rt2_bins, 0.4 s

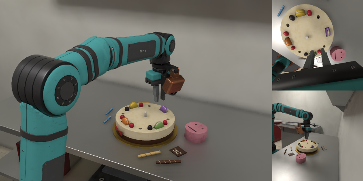R 718 -106 961, 0 -1 -100, 82 -57 1, 22. Camera -293 -430 1489, 83 35 -43, 39 -92 1

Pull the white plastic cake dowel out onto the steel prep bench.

0 123 160 99 128 128 128 203
